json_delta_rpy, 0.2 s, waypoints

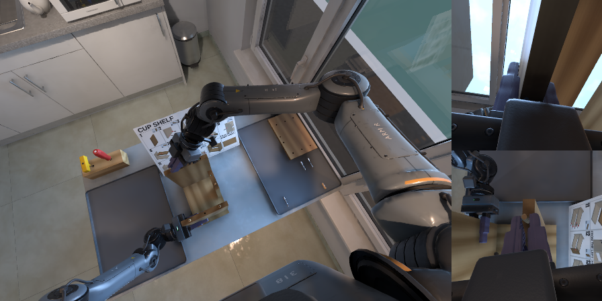R 428 73 332, -17 63 -75, 98 18 -7, 9. L 248 60 127, 0 -100 2, 100 0 0, 20. Base. Camera 209 -21 968, 30 -13 -94, -40 -92 0

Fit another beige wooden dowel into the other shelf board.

{"right": {"position": {"x": 0.5, "y": -1.1, "z": 0.5}, "rotation": {"roll": -0.2, "pitch": 0.1, "yaw": -0.3}, "grip": 0.23}, "left": {"position": {"x": -0.1, "y": -0.4, "z": 0.8}, "rotation": {"roll": 0.4, "pitch": 0.2, "yaw": -0.2}, "grip": 0.00}, "base": {"forward": -0.2, "left": 0.0, "turn_left": 0.0}}
